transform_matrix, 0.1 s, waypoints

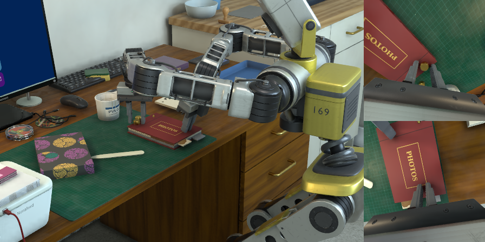R 362 75 41, 34 -5 -94, -15 -99 0, 9. L 528 111 44, 0 0 -100, 91 42 0, 31. Base. Camera -524 1561 843, 47 -78 -41, -86 -52 -1
right matrix: 0.927 -0.150 0.344 0.362 -0.141 -0.989 -0.051 0.075 0.348 -0.001 -0.938 0.041; gripper: 0.009
left matrix: -0.424 0.906 0.003 0.528 0.906 0.424 0.000 0.111 -0.001 0.003 -1.000 0.044; gripper: 0.031
base: 0.000 0.000 0.000

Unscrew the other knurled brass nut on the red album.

right matrix: 0.929 -0.142 0.341 0.361 -0.132 -0.990 -0.051 0.074 0.345 0.002 -0.939 0.039; gripper: 0.010
left matrix: 0.340 0.940 0.002 0.528 0.940 -0.340 -0.001 0.111 0.000 0.003 -1.000 0.044
